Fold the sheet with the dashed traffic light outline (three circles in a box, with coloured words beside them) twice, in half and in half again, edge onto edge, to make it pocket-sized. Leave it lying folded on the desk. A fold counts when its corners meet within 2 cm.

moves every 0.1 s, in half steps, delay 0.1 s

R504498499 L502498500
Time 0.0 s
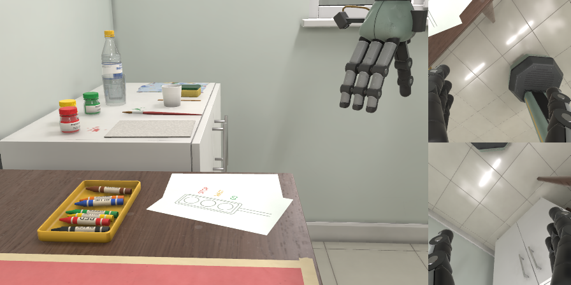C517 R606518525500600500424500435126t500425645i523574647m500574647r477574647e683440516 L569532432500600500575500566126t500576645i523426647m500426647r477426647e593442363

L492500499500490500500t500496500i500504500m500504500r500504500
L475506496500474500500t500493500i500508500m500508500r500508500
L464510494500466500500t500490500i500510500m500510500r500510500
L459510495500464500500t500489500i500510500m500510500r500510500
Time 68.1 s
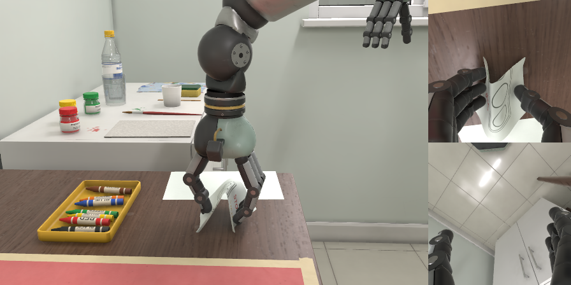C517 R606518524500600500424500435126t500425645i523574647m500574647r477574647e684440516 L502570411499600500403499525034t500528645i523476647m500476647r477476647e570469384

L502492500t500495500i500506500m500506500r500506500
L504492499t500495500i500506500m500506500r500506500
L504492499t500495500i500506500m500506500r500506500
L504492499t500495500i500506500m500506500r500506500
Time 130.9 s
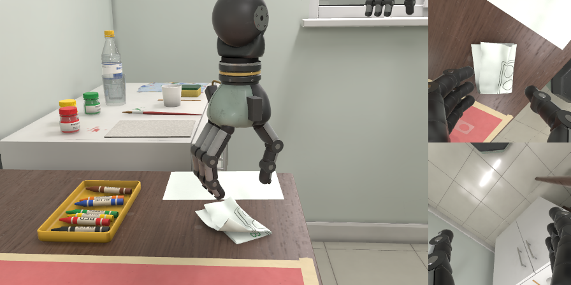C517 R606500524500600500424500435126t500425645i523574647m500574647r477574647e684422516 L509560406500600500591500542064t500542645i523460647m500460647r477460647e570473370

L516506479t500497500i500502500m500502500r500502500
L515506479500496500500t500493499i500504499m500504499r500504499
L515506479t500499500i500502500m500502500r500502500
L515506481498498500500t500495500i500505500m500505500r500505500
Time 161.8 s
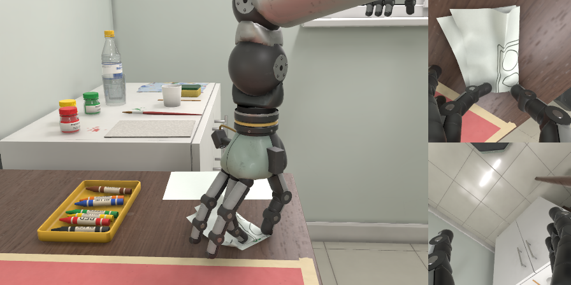C517 R606500524500600500424500435126t500425645i523574647m500574647r477574647e683422516 L513574395498600499585502552025t500525645i523418643m500482648r477417642e574478362

hold
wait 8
Lt500493499m500510498
hold
hold
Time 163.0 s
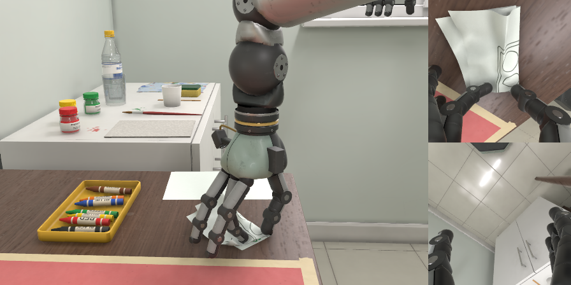C517 R606500524500600500424500435126t500425645i523574647m500574647r477574647e683422516 L513574395498600498585502552023t500524645i523418643m500483648r477417642e574478362

hold
Lt500494499
hold
hold
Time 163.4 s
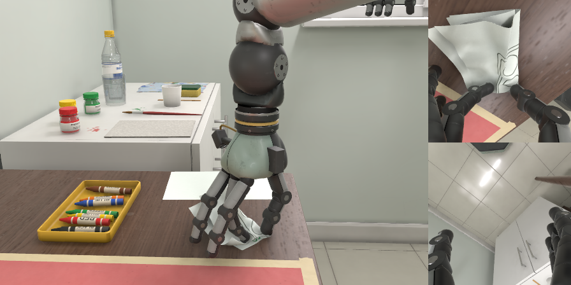C517 R606500524500600500424500435126t500425645i523574647m500574647r477574647e683422516 L513574395498600499585502552020t500523646i523418643m500485648r477417642e574478362

hold
Lm500507499
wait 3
Lt500505499m500494499
hold
hold
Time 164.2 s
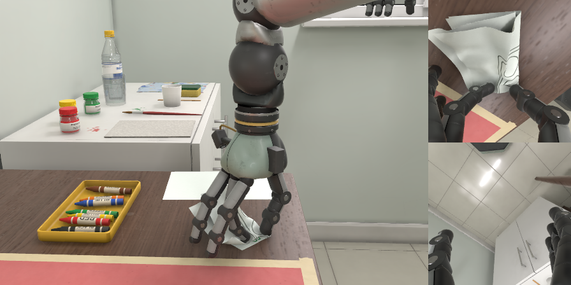C517 R606500524500600500424500435126t500425645i523574647m500574647r477574647e683422516 L513574395498600498585502552021t500523644i523418643m500484647r477417642e574478362

Lm500492499
Lm500492500
hold
hold
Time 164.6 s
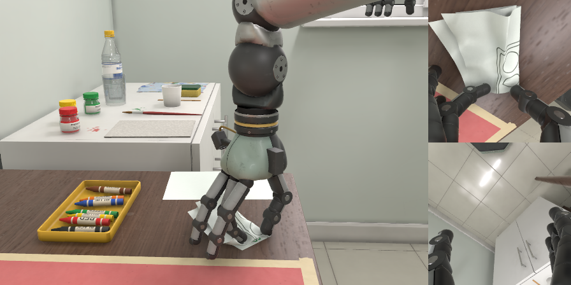C517 R606500524500600500424500435126t500425645i523574647m500574647r477574647e683422516 L513575395498600499585502552028t500524644i523418643m500478646r477417642e574478362

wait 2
L504502499
L504504499502500498500
hold
L504504499
hold
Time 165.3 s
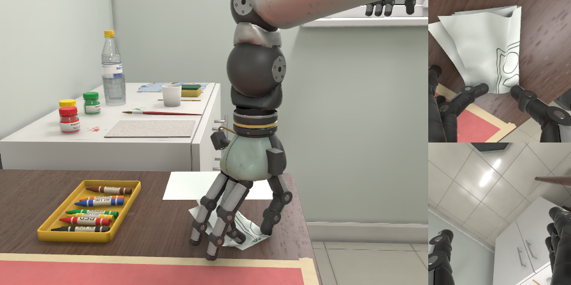C517 R606500524500600500424500435126t500425645i523574647m500574647r477574647e683422516 L513575395499600499585501552028t500523643i523418643m500477646r477417642e574478362

L504506499
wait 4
Lt500509501m500490501
hold
hold
L504504499
Lt500507502
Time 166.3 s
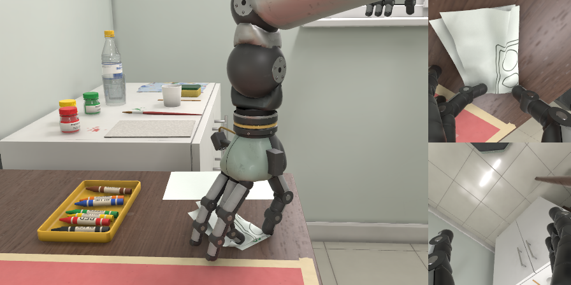C517 R606500524500600500424500435126t500425645i523574647m500574647r477574647e683422516 L513575395499600499585501552033t500526643i523418643m500475645r477417642e574478362

Lt500508502
Lt500511503
Lt500514503
Lt500517503
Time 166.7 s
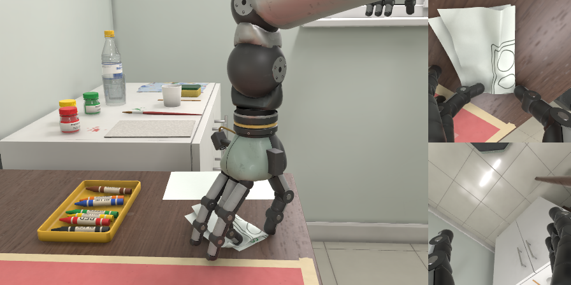C517 R606500524500600500424500435126t500425645i523574647m500574647r477574647e683422516 L513575395499600500585501552042t500530644i523418643m500471646r477417642e574478362

Lt500517502
hold
Lt500510500
Lt500502499
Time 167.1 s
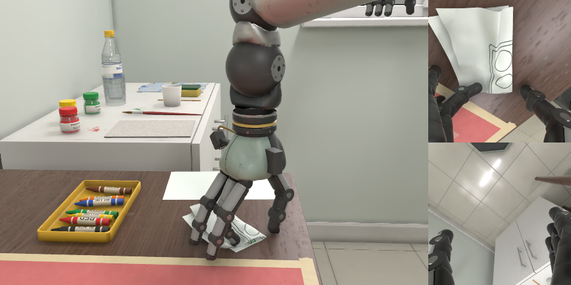C517 R606500524500600500424500435126t500425645i523574647m500574647r477574647e683422516 L513574395500600500585500552053t500539646i523418643m500468646r477417642e573478362

L504500499t500494498
L504494499t500487497
L504486499t500488498
L504480499t500495500
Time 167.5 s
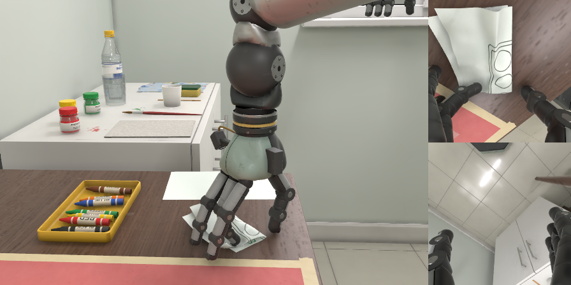C517 R606500525500600500424500435126t500425645i523574647m500574647r477574647e683422516 L513574395500600499585500552050t500536644i523418643m500468646r477417642e574478362

L502474502t500501501
L502470502
L502466500
L502470500
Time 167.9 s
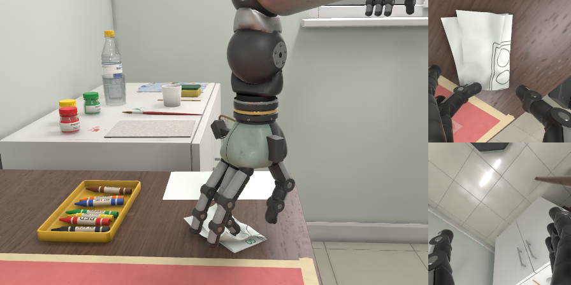C517 R606500524500600500424500435126t500425645i523574647m500574647r477574647e684422516 L513569395499600499585501552046t500531644i523418643m500467647r477417642e574477361

L502482500
L502492500
hold
hold
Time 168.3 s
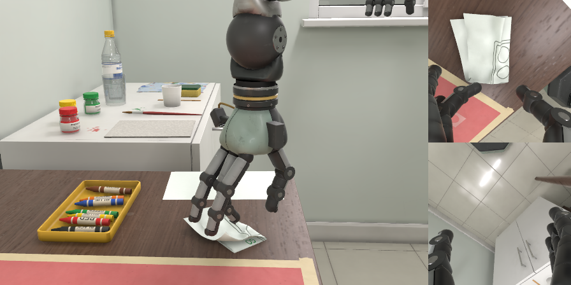C517 R606500524500600500424500435126t500425645i523574647m500574647r477574647e683422516 L513566395500600499585501552046t500532645i523418643m500467647r477417642e574477361

L490488510500496500500t500514500i500510504m500489500r500511504
L477478520500492502500i500514504r500514504
L472474525500490502500t500512500i500515503r500516503
L473478521500490500500i500513501r500513501
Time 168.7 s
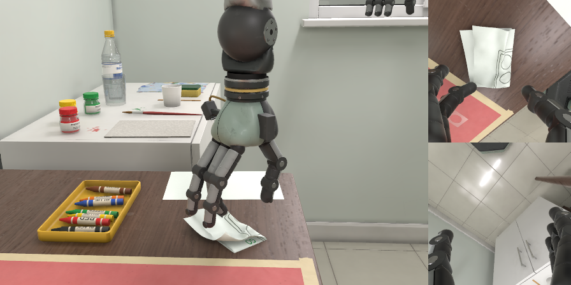C517 R606500524500600500424500435126t500425645i523574647m500574647r477574647e683422516 L509562398499600500582501557067t500543645i523430647m500458647r477430646e572476366

L484486513500494500500i500511500m500498500r500511500
Li500511500r500511500
L504496499t500503500i500511500r500511500
Lt500504500i500511500r500511500
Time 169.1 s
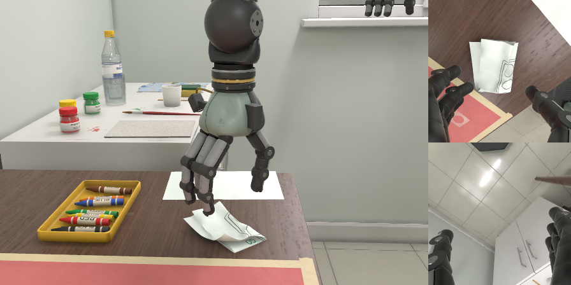C517 R606500524500600500424500435126t500425645i523574647m500574647r477574647e684422516 L506561400499600500581501559071t500545645i523444647m500456647r477445646e570475369

Li500511500r500511500
Lt500501500i500505500r500506500
Lt500499500i500505500r500505500
Lt500498500
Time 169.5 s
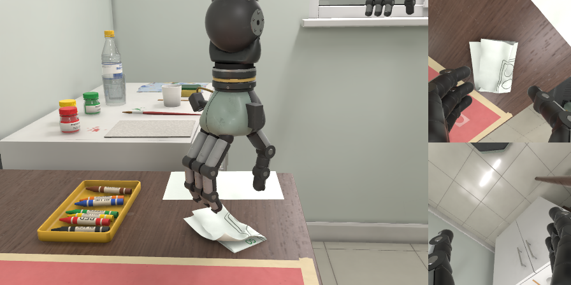C517 R606500525500600500424500435126t500425645i523574647m500574647r477574647e684422516 L506561400499600500581501559074t500548645i523454647m500456647r477455646e570475369

Lt500499500i500502500m500501500
Lt500492500i500490500m500489500r500509500
Lt500481501i500492501m500487500r500512501
Li500488499r500511500
Lt500483500i500490499m500491499r500511500
Lt500483500i500491500m500494500r500511500
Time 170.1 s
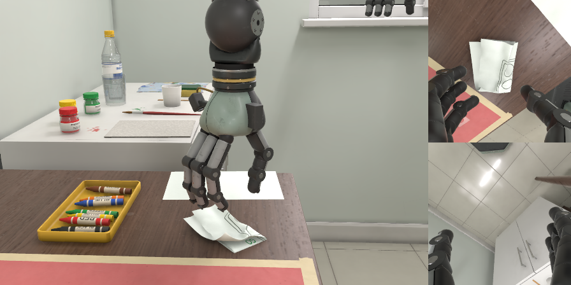C517 R606500524500600500424500435126t500425645i523574647m500574647r477574647e684422516 L506561400499600500581501559070t500533646i523445647m500445647r477466647e570475369

Lt500485499i500494500r500510500
Li500494500r500506500
Li500494499
Li500494500
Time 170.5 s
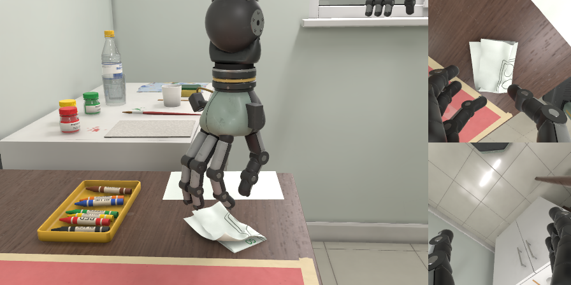C517 R606500524500600500424500435126t500425645i523574647m500574647r477574647e684422516 L506561400499600500581501559061t500518645i523436647m500439647r477476647e570475369

Lt500499500i500494499
Li500495499
Li500494499
hold
L502498502i500495499
L498500513498500498500i500495499
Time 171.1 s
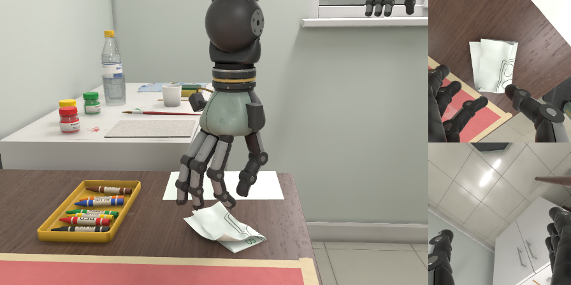C517 R606500524500600500424500435126t500425645i523574647m500574647r477574647e684422516 L506561400499600500581501559059t500516645i523425645m500439647r477477647e570475369

L494502523i500495499
L491502530496502499500i500495498e485494551
L491504530495502497500e480490558
L491506530
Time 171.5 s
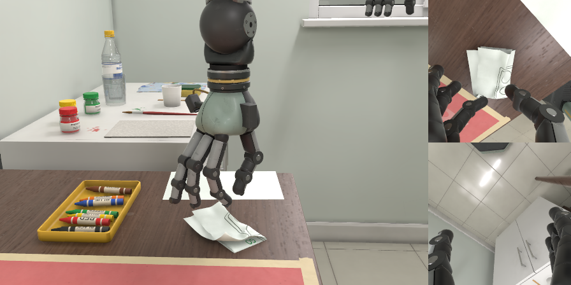C517 R606500524500600500424500435126t500425645i523574647m500574647r477574647e684422516 L504562405501600497581501558059t500516645i523419643m500439647r477477647e567474379

L492510526496500499500
L497516517
L498522511
L500522502
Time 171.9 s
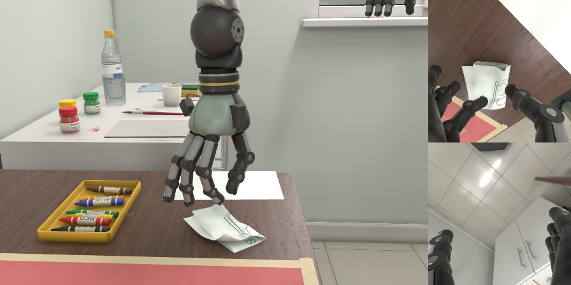C517 R606500525500600500424500435126t500425645i523574647m500574647r477574647e684422516 L502565410502600495582501558059t500516645i523418643m500439647r477477647e565476387

L502518500
L504510501
hold
hold
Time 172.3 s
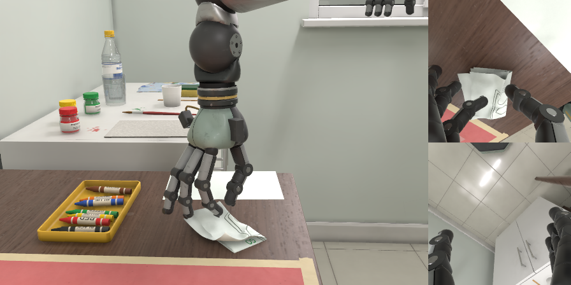C517 R606500524500600500424500435126t500425645i523574647m500574647r477574647e684422516 L502569410502600495582501558059t500516645i523418643m500439647r477477647e565477388

hold
L506500499
L508504501
L506506501
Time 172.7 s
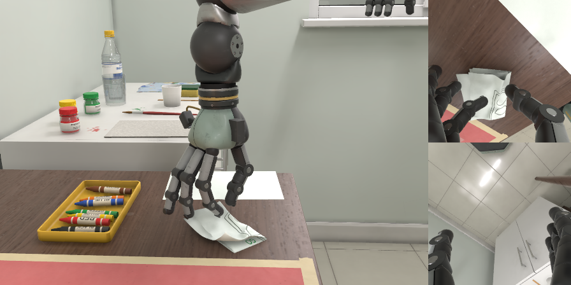C517 R606500524500600500424500435126t500425645i523574647m500574647r477574647e684422516 L502570411502600495582501558059t500516645i523418643m500439647r477477647e565477387

L504508501
L504508501
L504506499502500500500
L504506499
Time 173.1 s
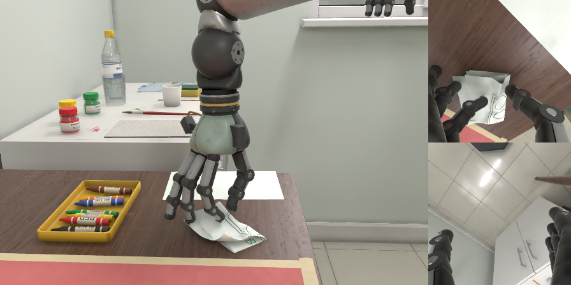C517 R606500524500600500424500435126t500425645i523574647m500574647r477574647e684422516 L502572411502600495582501558059t500516645i523418643m500439647r477477647e565478387

L504506499
L504502499
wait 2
Lt500498500
hold
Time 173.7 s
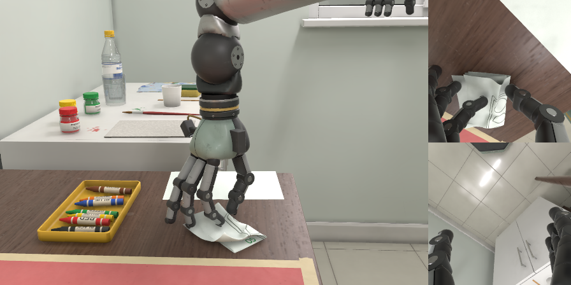C517 R606500524500600500424500435126t500425645i523574647m500574647r477574647e684422516 L502573411502600496582501558057t500515645i523418643m500439647r477477647e565479388

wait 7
L504500499
L504504499
L504508499
L504508501
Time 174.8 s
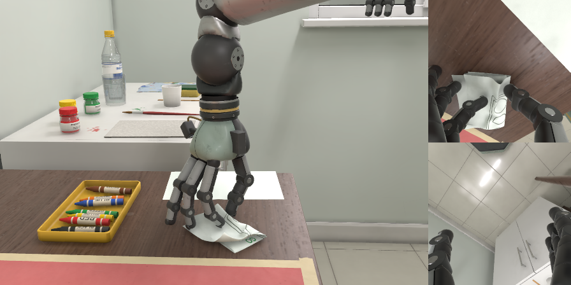C517 R606500524500600500424500435126t500425645i523574647m500574647r477574647e684422516 L502574411502600496582501558057t500515645i523418643m500439647r477477647e565480388

L504506499
Lt500501501
Lt500502501
Lt500503501
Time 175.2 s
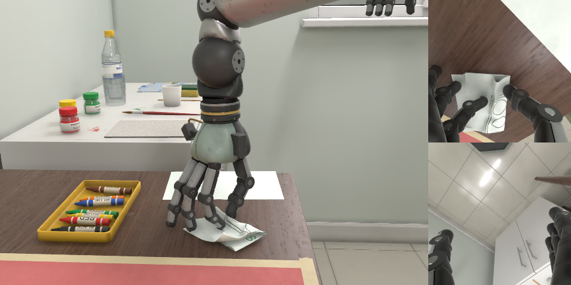C517 R606500524500600500424500435126t500425645i523574647m500574647r477574647e683422516 L503574411502600496582500558056t500513644i523418643m500439647r477477647e565480388

Lt500504502
Lt500505502
L502504500
Lt500506503
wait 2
L504504499
L504504499500500498500
hold
